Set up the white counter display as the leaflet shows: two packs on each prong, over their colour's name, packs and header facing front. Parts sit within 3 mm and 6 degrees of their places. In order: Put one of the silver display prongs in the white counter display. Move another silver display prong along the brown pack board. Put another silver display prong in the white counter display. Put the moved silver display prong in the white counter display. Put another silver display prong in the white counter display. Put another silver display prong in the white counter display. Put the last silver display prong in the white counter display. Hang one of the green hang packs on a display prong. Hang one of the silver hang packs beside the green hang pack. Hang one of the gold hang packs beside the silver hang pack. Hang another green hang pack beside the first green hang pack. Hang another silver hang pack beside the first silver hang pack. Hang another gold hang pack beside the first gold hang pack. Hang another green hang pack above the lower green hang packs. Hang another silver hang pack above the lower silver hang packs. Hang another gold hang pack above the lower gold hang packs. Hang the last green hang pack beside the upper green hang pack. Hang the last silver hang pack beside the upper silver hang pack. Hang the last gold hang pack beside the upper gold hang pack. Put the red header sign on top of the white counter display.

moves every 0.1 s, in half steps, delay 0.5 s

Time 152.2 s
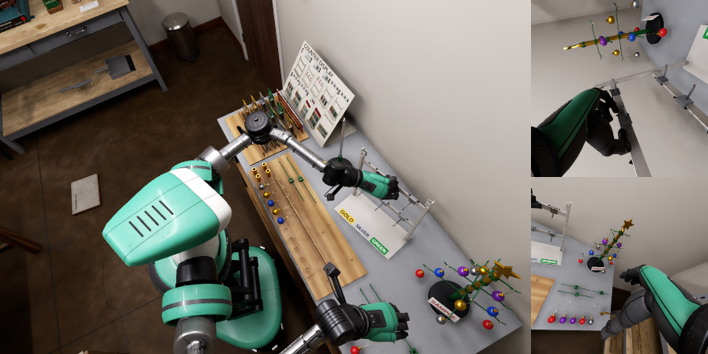C559 R537718276499600500599501512096t515488623i521606624m504606625r487607622l472604602e443694231 L573752383571548551441503581019t517478607i517431608m507456574r490460566l479461559e466733439

hold
hold
L492496494
L485492490
L474486486497496500500
L464484487493490498500
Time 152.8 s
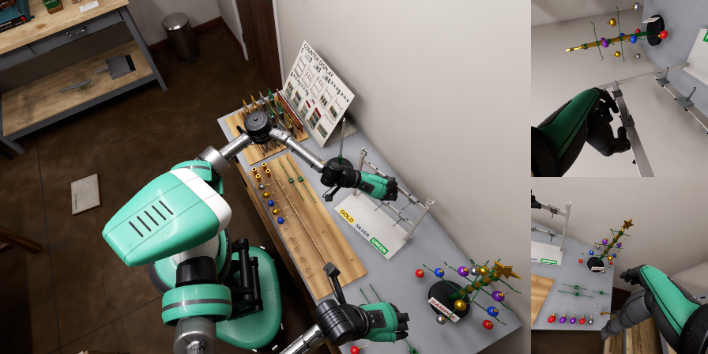C559 R537718276500600500599501512096t515488623i521606624m504606625r487607622l472604602e443694231 L573752383571548551441503580017t517476606i517431608m507456574r490460566l478461559e465732439

L450488503490484495500
L441496522486480494500
L435506545483476494500
L433514566482472492500e455512545
L437518573480470491500
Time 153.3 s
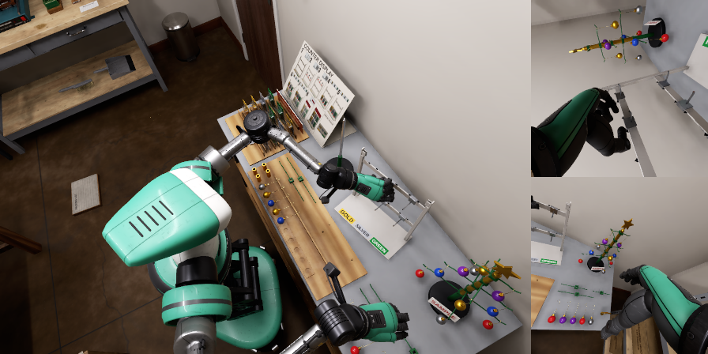C559 R537718276499600500599501512096t515488623i521606624m504606625r487607622l472604602e443694231 L567749380570549552438505578017t517476606i517431608m507456574r490460566l478461559e465732439

L444518572480468491500
L450518566479468492500
L453518564479468492500
L455518564480468491500
L455518564480470491500
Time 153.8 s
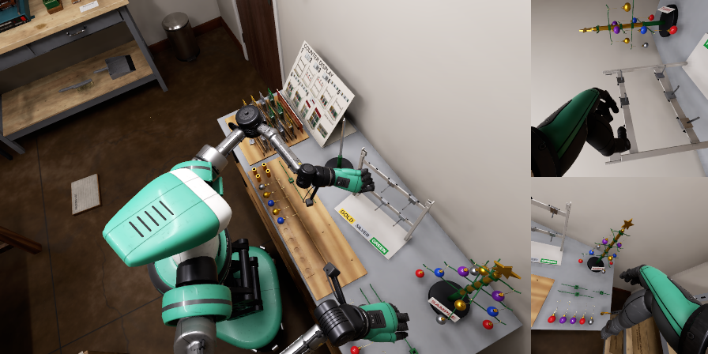C559 R537718276499600500599501512096t515488623i521606624m504606625r487607622l472604602e443695231 L549751395560554559422523558017t517476606i517431608m507456574r490460566l478461559e454735451

L457518562479470492500e458504520
L457518562479468492500
L457518559479468492500
L457520559480470494500
L459516558482470492500
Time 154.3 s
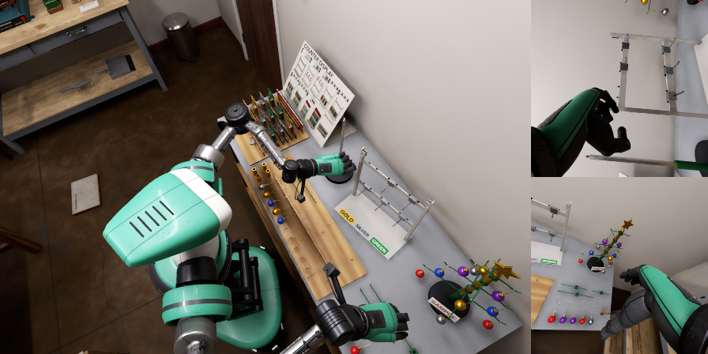C559 R537718276499600500599501512096t515488623i521606624m504606625r487607622l472604602e443695231 L537756411549561563413538531017t517476606i517431608m507456574r490460566l478461559e442740459

L459516558480470491500
L457516557480470491500
L456516558479468492500
L457518557479470492500
L457518557480470491500
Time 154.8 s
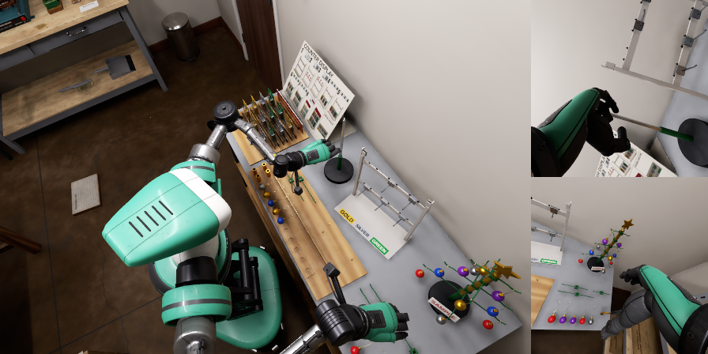C559 R537718276499600500599501512096t515488623i521606624m504606625r487607622l472604602e443694231 L525761428536570562412548497017t517476606i517431608m507456574r490460566l478461559e430742463

L454518557480470491500
L453518555479470492500
L453516555479470492500
L453518555479470492500
L452520554479470492500
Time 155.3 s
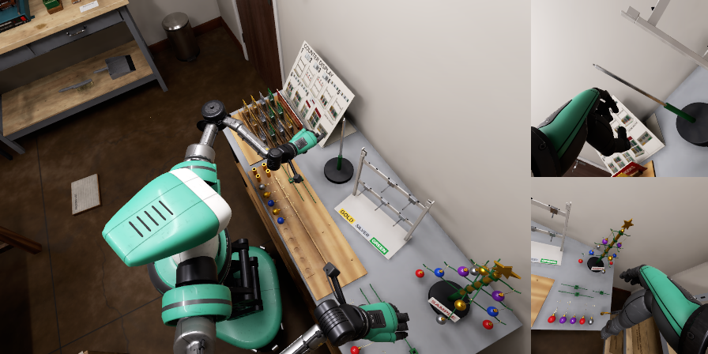C559 R537718276499600500599501512096t515488623i521606624m504606625r487607622l472604602e443694231 L513766443526579556422551464017t517476606i517431608m507456574r490460566l478461559e417742466

L450520552480470491500
L446520551480470491500e445496494
L443522551479470492500e444498490
L442524549479470492500e444498487
L439526546479470492500e444498484
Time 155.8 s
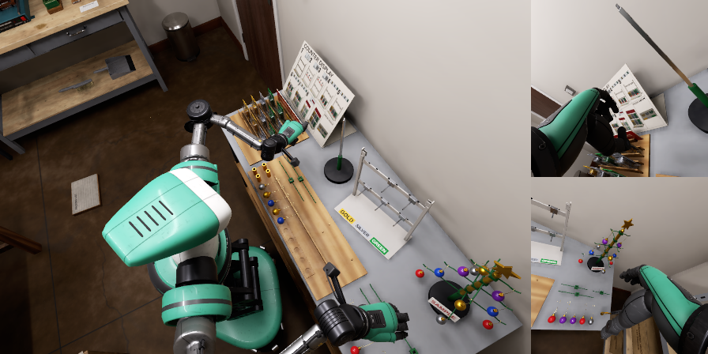C559 R537718276499600500599501512096t515488623i521606624m504606625r487607622l472604602e443694231 L500772458519587545441547434017t517476606i517431608m507456574r490460566l478461559e403740467

L434530543479470492500
L429532542480470491500
L424538539480470491500
L420542537479470492500
L418550536480472494500
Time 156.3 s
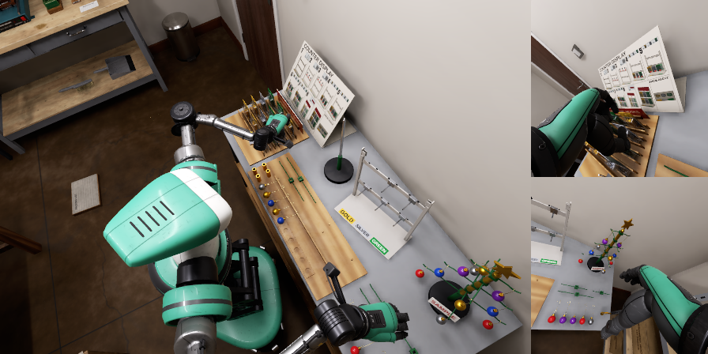C559 R537718276499600500599501512096t515488623i521606624m504606625r487607622l472604602e443695231 L484779472515593532466535413017t517476606i517431608m507456574r490460566l478461559e387739464

L415556533482474492500e434500455
L416562530483476491500
L421566527485478492500
L431568523486480494500
L443566521487480495500
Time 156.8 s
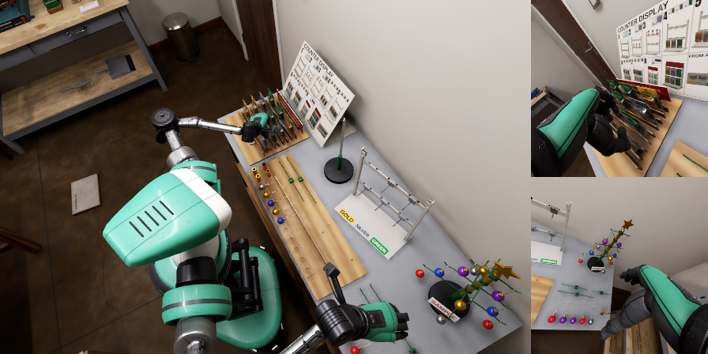C559 R537718276499600500599501512096t515488623i521606624m504606625r487607622l472604602e443695231 L463790482516597518494519402017t517476606i517431608m507456574r490460566l478461559e369737455

L460560516489484497500e489508491
L476552509492488497500
L490538507496492498500
L498522504497496500500
L501510501
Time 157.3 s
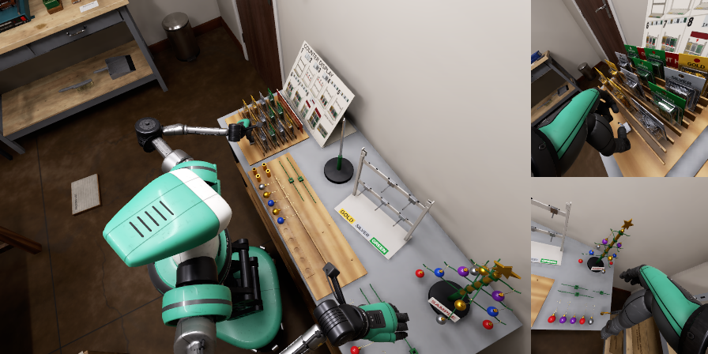C559 R537718276500600500599500512096t515488623i521606624m504606625r487607622l472604602e443695231 L443808489520598508516505401017t517476606i517431608m507456574r490460566l478461559e357736445

L500502500500498500500
hold
hold
hold
hold
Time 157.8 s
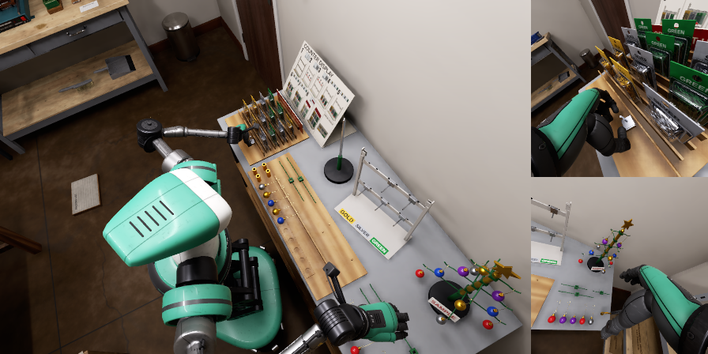C559 R537718276499600500599501512096t515488623i521606624m504606625r487607622l472604602e443695231 L440817490521598505522500402017t517476606i517431608m507456574r490460566l478461559e358738446

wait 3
L501510499
L504520499
L506522500
L506520500
L506516500
L503512500
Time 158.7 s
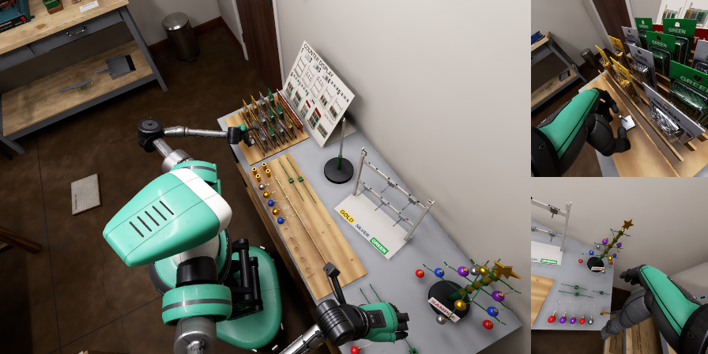C559 R537718276500600500599501512096t515488623i521606624m504606625r487607622l472604602e443695231 L440818490521598505523500403017t517476606i517431608m507456574r490460566l478461559e358738447

L501506501
hold
hold
hold
hold
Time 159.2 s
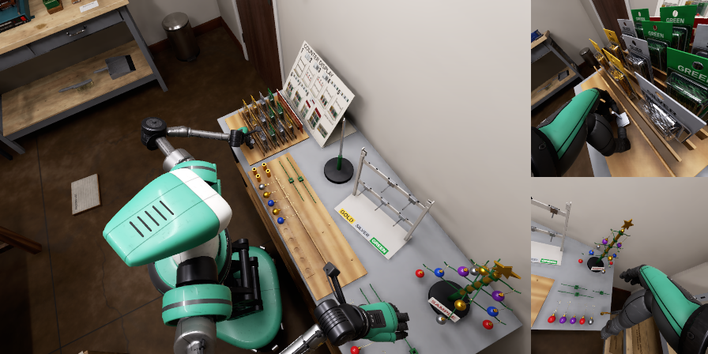C559 R537718276500600500599501512096t515488623i521606624m504606625r487607622l472604602e443695231 L441823490521598505523500403017t517476606i517431608m507456574r490460566l478461559e361739449

Lt500495500i500505500
hold
Li500505500
Lt501498500i501505500
Lt500501499i500502499
Lt500497498i501505497m500500498r500500498l501500498
Lt500493497i501507496m500500497r500500497
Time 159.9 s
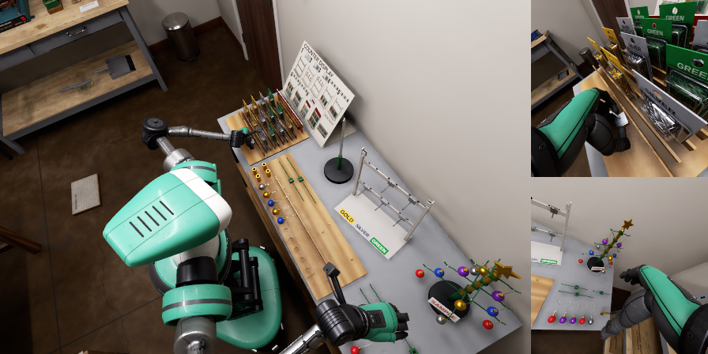C559 R537718276500600500599501512096t515488623i521606624m504606625r487607622l472604602e443695231 L442824491521598505523500403012t517472606i517434608m507456574r490460566l478461559e361739450

Lt501492497i501507497m500500497l501500497
Lt501490496i501509497m500500497r500500497
L500502500m500500497r500500497l501500498
Lm500500497r500500497l500500498
Li502509496m500500497r500500497l500500498
hold
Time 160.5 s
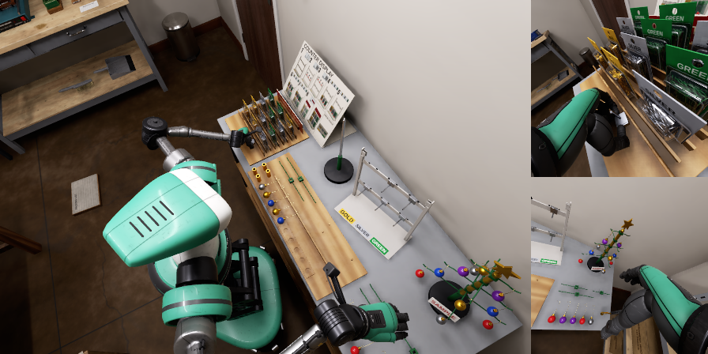C559 R537718276500600500599501512096t515488623i521606624m504606625r487607622l472604602e443695231 L442823490521598505523500403010t517472607i518437607m507456571r490460563l479461557e361739450

Lm500500497r500499497l500499498
hold
L500500500m500500497l500499498
L500496500
L496488498m500499498r499499499l500499499
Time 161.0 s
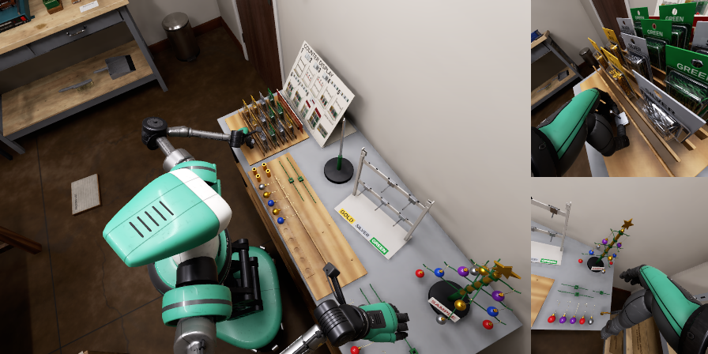C559 R537718276500600500599501512096t515488623i521606624m504606625r487607622l472604602e443695231 L442823490521598505523500403010t517471607i518437607m507456567r490460559l479461554e361739450

L487478495
L482472492500504500500
L480470494500512500500r500498499e466488466
L479472498499522499500
L479476504499528499500
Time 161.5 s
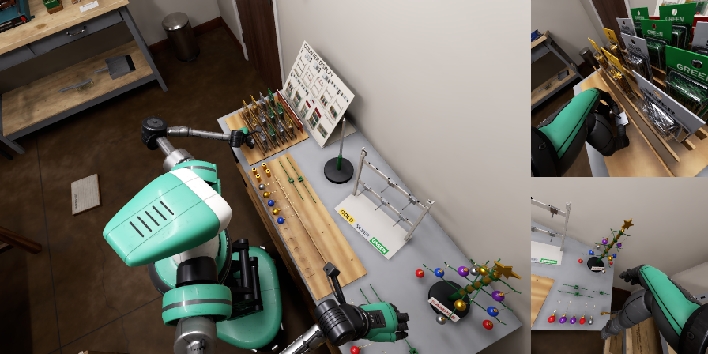C559 R537718276499600500599501512096t515488623i521606624m504606625r487607622l472604602e443695231 L441822490521598505523500403010t517471607i518437608m507455563r490459557l478459551e360739449

L478480509500532500500
L480484513500534500500
L481488518500536500500e496446481
L482492519501536499500e509438492
L485494519501536499500e514444498
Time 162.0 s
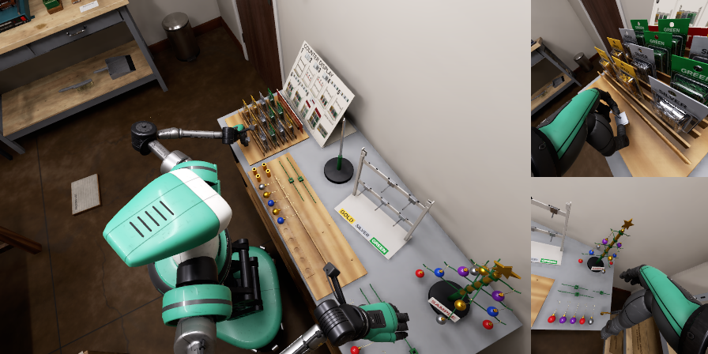C559 R537718276499600500599501512096t515488623i521606624m504606625r487607622l472604602e443695231 L436815489521598501509499400010t517471607i518437608m507455563r490457556l478459551e352734440

L487496521500536500500e523446504
L486498524500536500500e541438514
L487500524500536500500
L488498525501534499500
L491498525501532499500e613424542
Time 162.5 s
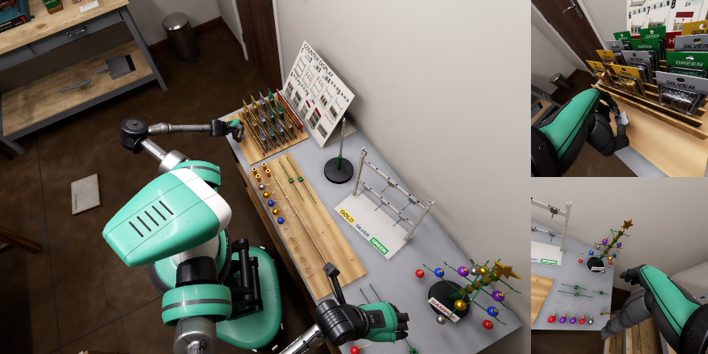C559 R537718276500600500599500512096t515488623i521606624m504606625r487607622l472604602e443694231 L431812494520598494475500403010t517471607i518437608m507455563r490457556l478459551e352721436

L492502524501534499500e606452540
L489504521500536500500e584482534
L488504522500536500500e558502530
L489504521500536500500e540514528
L489506521500534500500e529522528
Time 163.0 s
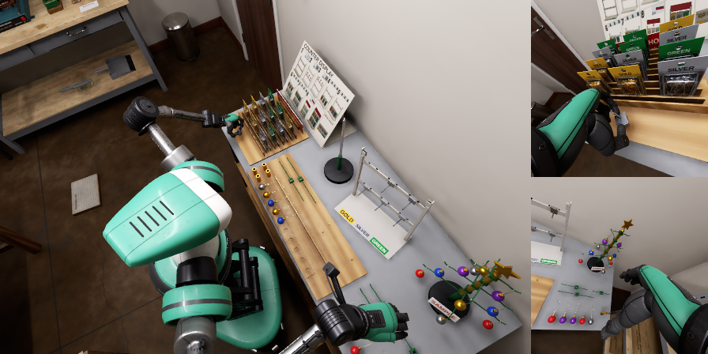C559 R537718276500600500599500512096t515488623i521606624m504606625r487607622l472604602e443695231 L427812500517598489445500417010t517471607i518437608m507455563r490457556l478459551e373700443

L489508521500534500500t502491495i501509497e523528528
L491510520500534500500
L492514515500532500500
L494514511500528500500
L497514508500524500500
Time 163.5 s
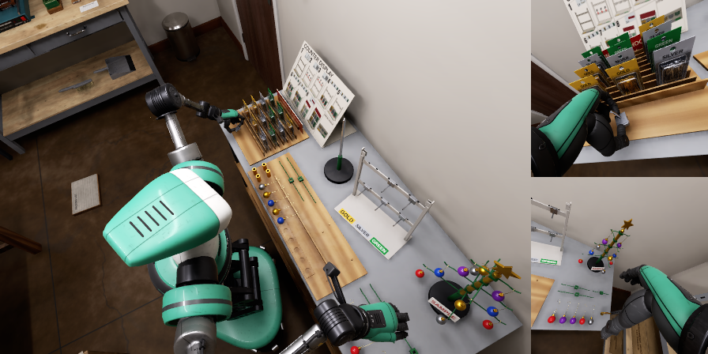C559 R537718276500600500599500512096t515488623i521606624m504606625r487607622l472604602e443695231 L424814505512598483420499440010t517471607i518437608m507455563r490457556l478459551e388700452

L500514506501518499500t501496498i501507497m500500501r500500501
L500510503501510499500t501498498i500505497m500501503r500501502l501500502
L499506501500506500500m500501504r500502503l501501503
hold
Lm500500503r500501502l500501502
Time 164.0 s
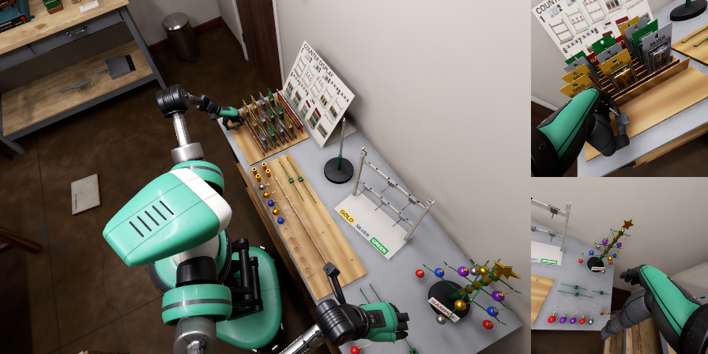C559 R537718276500600500599501512096t515488623i521606624m504606625r487607622l472604602e443695231 L422818509506598480406499465010t518470606i518436609m507455563r490457556l478459551e392709458

Li501505498r500500502
Lt499498499
hold
hold
L497506497
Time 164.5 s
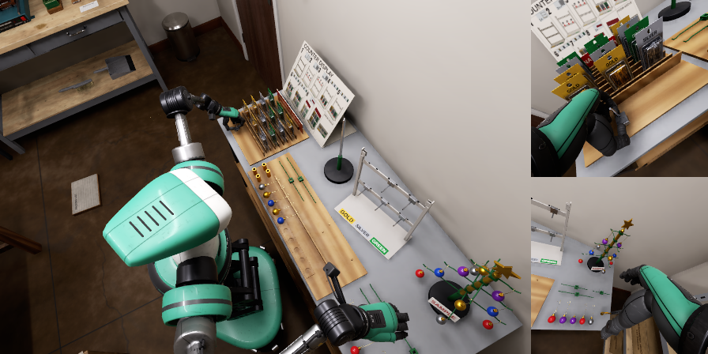C559 R537718276499600500599501512096t515488623i521606624m504606625r487607622l472604602e443695231 L422819510506598480405499470009t519470606i517436609m507456567r490459560l478460554e393711459

L495512494
L495514494499500501500
L497514497
L500512500
L500510500
L500506500
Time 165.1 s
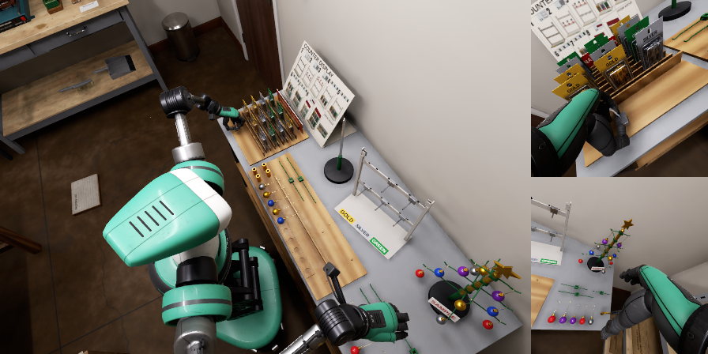C559 R537718276499600500599501512096t515488623i521606624m504606625r487607622l472604602e443695231 L422820509506598480405499470009t518471606i518436609m507456568r490459561l478460555e392712459

hold
L500502500
Lt500497498i501506497
hold
Lt500495498i501507497m500500498r500500499l501499499
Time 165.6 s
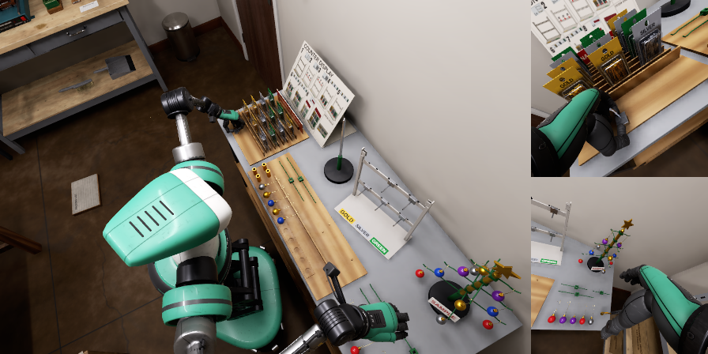C559 R537718276500600500599501512096t515488623i521606624m504606625r487607622l472604602e443695231 L422824509505598479405499470009t518471606i518436609m507456568r490459561l478460555e393714460

Lt500496498i501506497
Lt500499499i500502499m500500499l500500499
Lt500501500i500499500m500500501r500500501l500501501
Li500498500m500500502
Lt500503500i500497500l500500501
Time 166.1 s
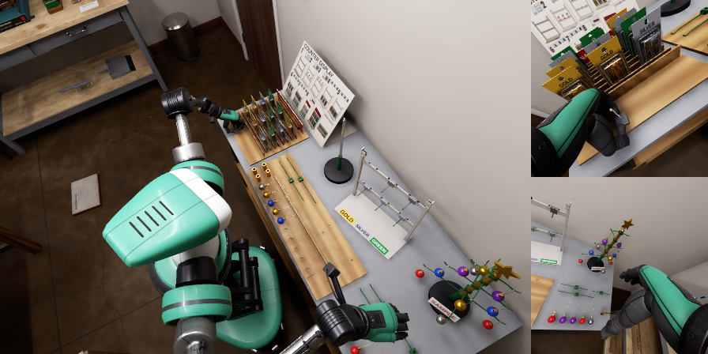C559 R537718276500600500599501512096t515488623i521606624m504606625r487607622l472604602e443695231 L422824509505598480405499470009t518471606i518436608m507456568r490459561l478460555e393714460

Lt500503500i500497500
Lt499504500i499495500m500500501r500500501l500500501
Li499497500m500500503r500500502l500500502
Lm500501504
Lm500500504r500500502l500500502
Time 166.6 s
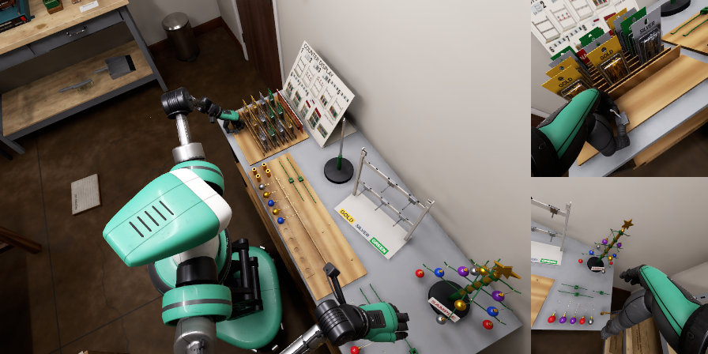C559 R537718276499600500599501512096t515488623i521606624m504606625r487607622l472604602e443695231 L422824509505598479405499470011t518472607i518435608m507456568r490459561l478460555e393714460

L499498501r500500502
L499492501
L499486501m499500501r500500502l501500501
L498476504r500501501
L498470507r500501501
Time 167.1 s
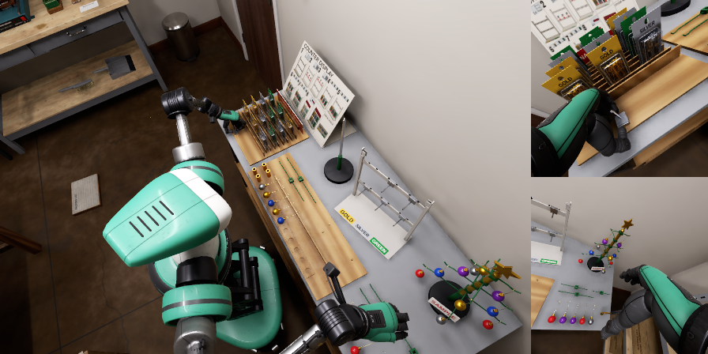C559 R537718276500600500599501512096t515488623i521606624m504606625r487607622l472604602e443695231 L422824509505598479405499470017t517476607i517430608m507457572r490459563l478460557e393714460

L500470506r500501501l500501501
L498476504
L500486503
hold
hold
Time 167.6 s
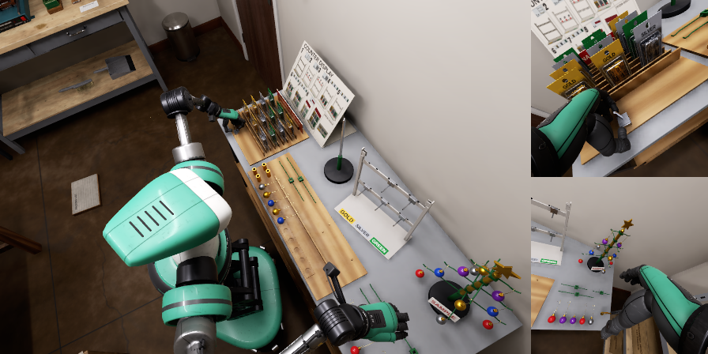C559 R537718276500600500599501512096t515488623i521606624m504606625r487607622l472604602e443695231 L421820510505598479405499470018t517476607i517430608m506456574r490459565l479460559e393711459

hold
L499498499500496500500
L497494500500492500500
L497488500500486500500
L497486500500478500500
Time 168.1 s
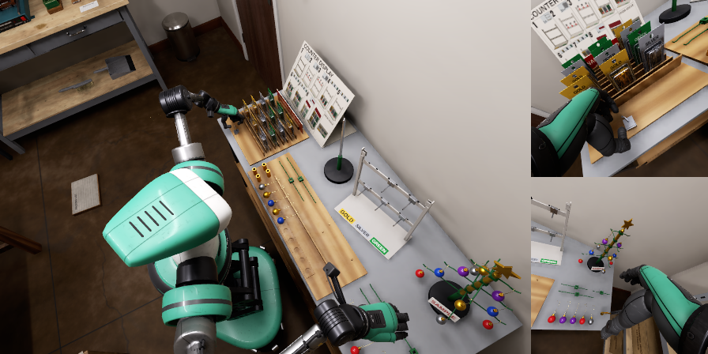C559 R537718276499600500599501512096t515488623i521606624m504606625r487607622l472604602e443695231 L421816510505598479405499470018t517476607i517430608m506456574r490460566l478461559e393709458

L494486500500472500500
L493486498500466500500
L493486498501464501500
L493488498501464501500
L493490498500464500500
L493492498500462500500
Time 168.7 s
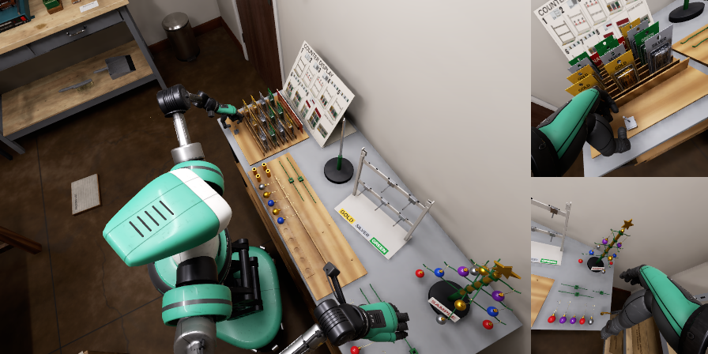C559 R537718276499600500599501512096t515488623i521606624m504606625r487607622l472604602e443695231 L420813511508598481411499455018t517476607i517430608m506456574r490460566l478461559e392705455

L493494498501462501500
L493494498501464501500
L494496497500464500500
L496496496500464500500
L496498496501464501500
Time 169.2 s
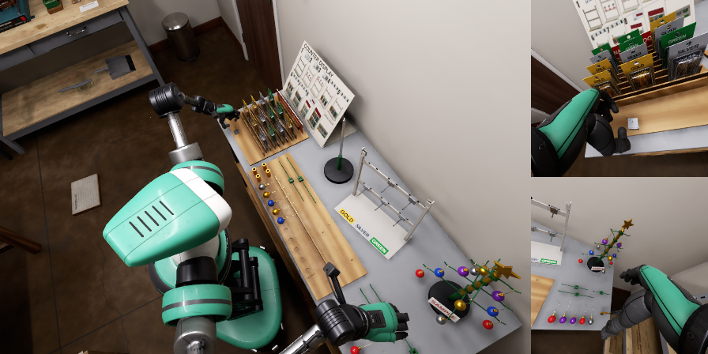C559 R537718276499600500599501512096t515488623i521606624m504606625r487607622l472604602e443695231 L419810510513598485429499430018t517476607i517430608m506456574r490460566l478461559e388698450

L495500494501466501500
L497502491500466500500e387570461
L497502491499466501500e416570469
L500502494499464501500
L503504494500464500500
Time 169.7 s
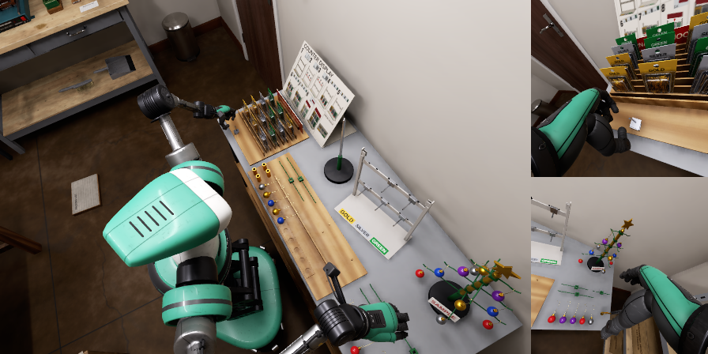C559 R537718276499600500599501512096t515488623i521606624m504606625r487607622l472604602e443694231 L418809510517598491458499409018t517476607i517430608m506456574r490460566l478461559e376697443

L502508496501464501500
L502512496501464501500
L503516494501466501500
L504518496500468503500
L507520496499472501500
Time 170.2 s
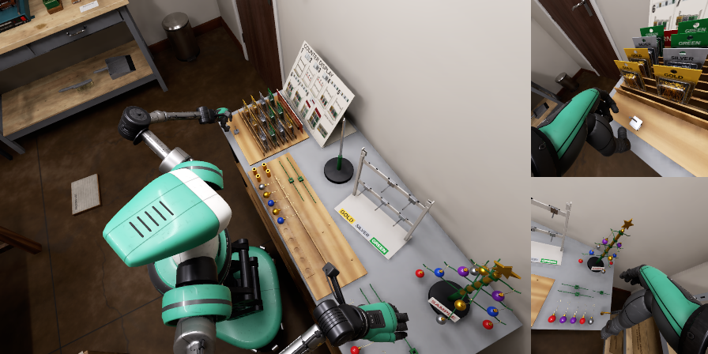C559 R537718276500600500599501512096t515488623i521606624m504606625r487607622l472604602e443695231 L417810509519598497490499401018t517476607i517430608m506456574r490460566l478461559e355714436

L506520497500478500500
L503518500500486500500
L501514499500492500500
hold
hold
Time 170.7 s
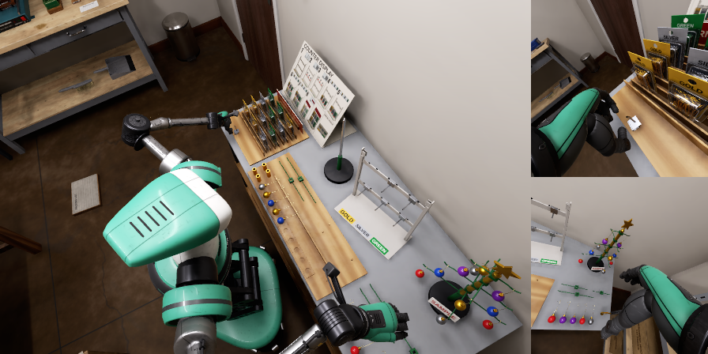C559 R537718276500600500599500512096t515488623i521606624m504606625r487607622l472604602e443695231 L418813508518598504522500402018t517476607i517430608m506456574r490460566l478461559e355723440

L500500500
hold
hold
L503510500
L506520503
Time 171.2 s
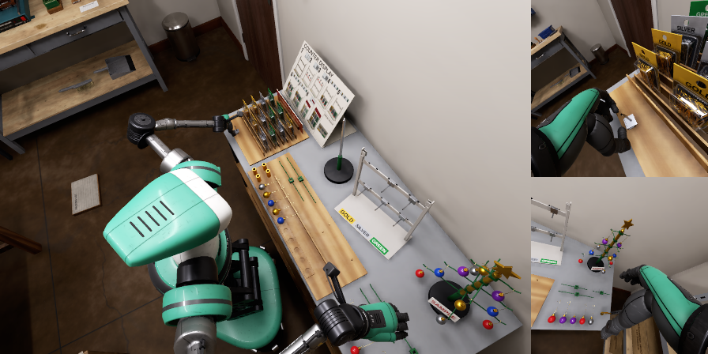C559 R537718276500600500599501512096t515488623i521606624m504606625r487607622l472604602e443695231 L419817508518598506531500405018t517476607i517430608m506456574r490460566l478461559e356725442

L507524504
L506522503
L504518502
L501512501
L500506500
L501502499
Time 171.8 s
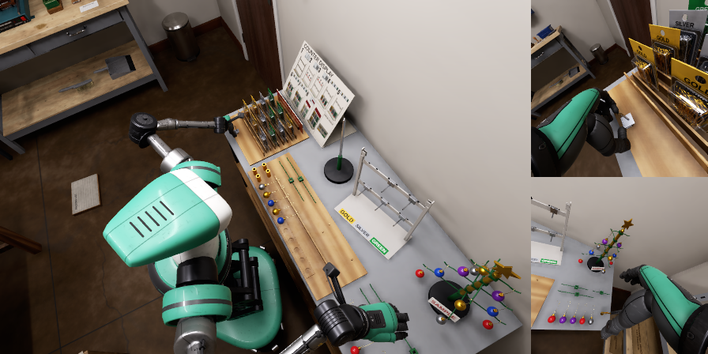C559 R537718276500600500599501512096t515488623i521606624m504606625r487607622l472604602e443695231 L420821508518598506531500405018t517476607i517430608m506456574r490460566l478461559e357727444

hold
L500500500
hold
hold
hold
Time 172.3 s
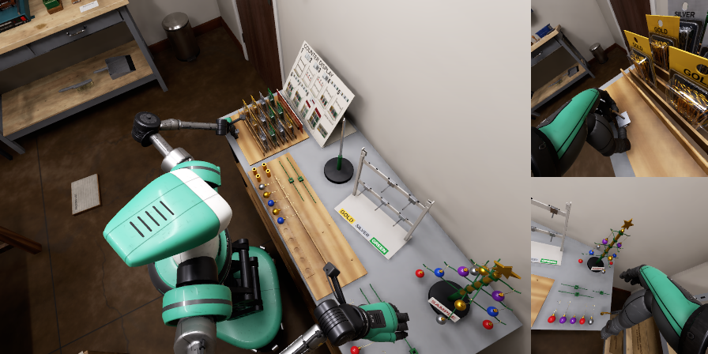C559 R537718276500600500599501512096t515488623i521606624m504606625r487607622l472604602e443695231 L421824508518598506531500405018t517476607i517430608m506456574r490460566l478461559e359728446

Lt501495500i501505500
hold
Li501506500
Lt500498500i501506500
Li500501500
Lt499500499i500503498r500500499
Lt500496497i501506496m501500497r500500497l501499498
Lt500493496i501509495
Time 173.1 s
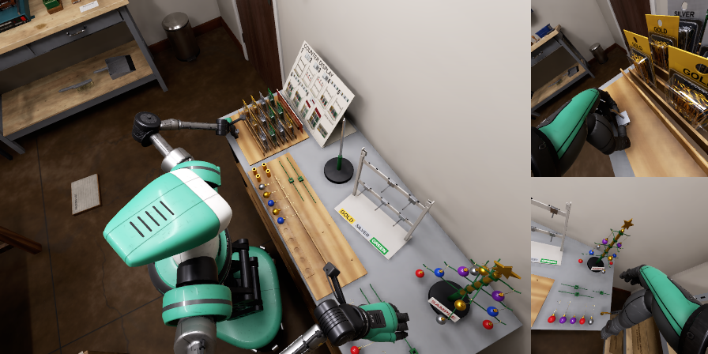C559 R537718276500600500599501512096t515488623i521606624m504606625r487607622l472604602e443695231 L421824508518598506531500405011t518472607i518435608m506456574r490460566l478461559e359728446

Li501508496m500500497r500500497l501499497
Lt501491497i502510497m500500497r500500497
Lm500500497r500500497l500500498
Li502510496m500500497r500500497l500500498
hold
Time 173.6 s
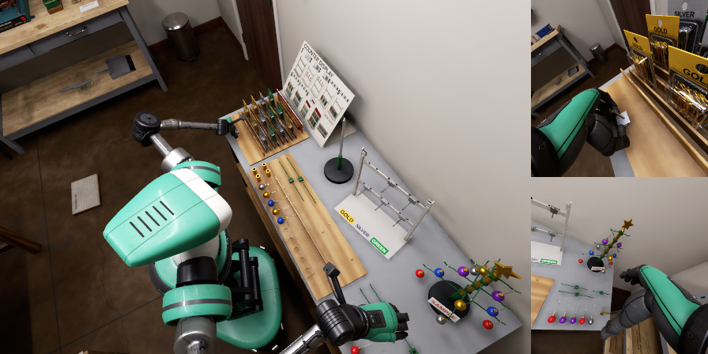C559 R537718276499600500599501512096t515488623i521606624m504606625r487607622l472604602e443695231 L421824508518598506531500405009t518471606i518437607m507456572r490460564l479460558e359728446

Lm500500497r500499497l500499498
hold
L500500500m500500497l500499498
L500496500r499499498l500499498
L500488500
L499478499m500499499
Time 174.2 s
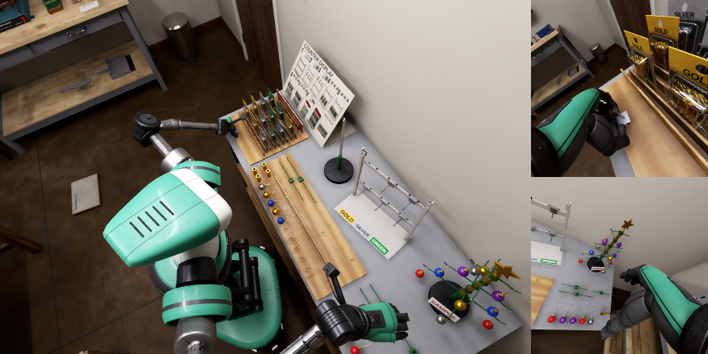C559 R537718276500600500599501512096t515488623i521606624m504606625r487607622l472604602e443695231 L420824508518598506531500405009t518471607i518437608m506456567r490460559l479460554e358728446

L500466497501502501500t501491495m500499499r500498499
L504456496506506503500e488488484
L520446489511512506500e489488485
L540436481512516507500e495486491
L559432475514520509500
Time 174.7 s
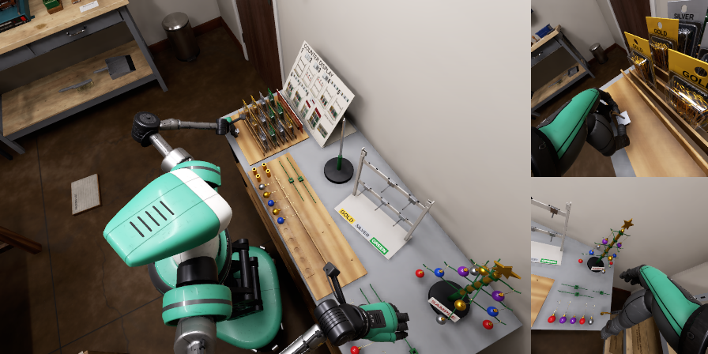C559 R537718276499600500599501512096t515488623i521606624m504606625r487607622l472604602e443695231 L420821508518598506531500405009t518471607i519438608m506456564r490458556l478458551e358727445

L573432470518522510500
L582438467519522512500
L589444466519524512500
L589450466521526511500
L586454466521528511500
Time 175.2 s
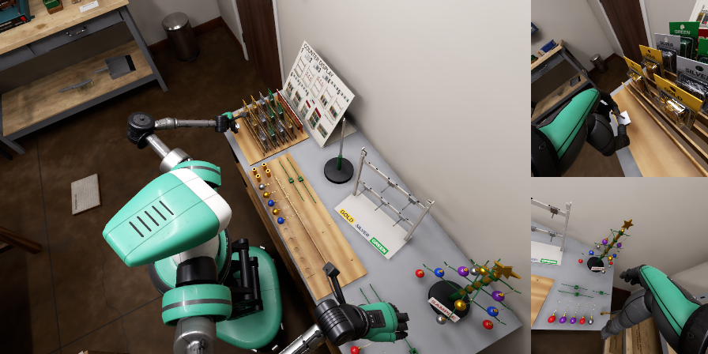C559 R537718276500600500599500512096t515488623i521606624m504606625r487607622l472604602e443694231 L426808505514598512522509403009t518471607i519438608m506455563r490457556l478458551e356723442

L583458466522528512500
L580464466522528512500
L578468466522528512500e548520534
L575470463522528512500i501509497
L572470463522526512500
